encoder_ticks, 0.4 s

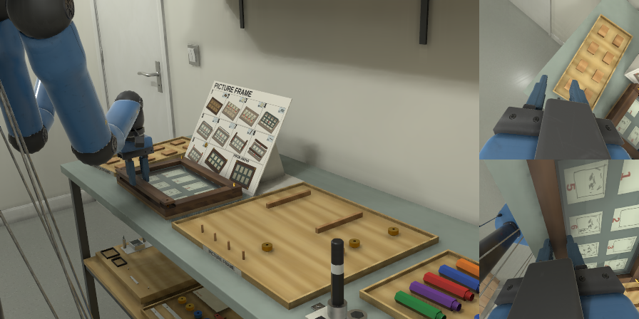R joints -52 24 77 -2 -102 -37, 386 172 908, 1 -4 -100, 100 -2 1, 30. L joints 55 6 118 14 -92 -20, 393 576 1034, 49 29 -82, 51 -86 0, 46. Torso joints 761. Base. Camera -209 -1311 1470, 51 80 -31, 83 -55 -5
1451,2319,2921,2029,886,1627,30,2678,2119,3393,2204,998,1816,46,761,0,0,2048

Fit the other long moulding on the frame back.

1451,2319,2915,2029,892,1625,0,2678,2119,3393,2204,998,1816,46,761,0,0,2048
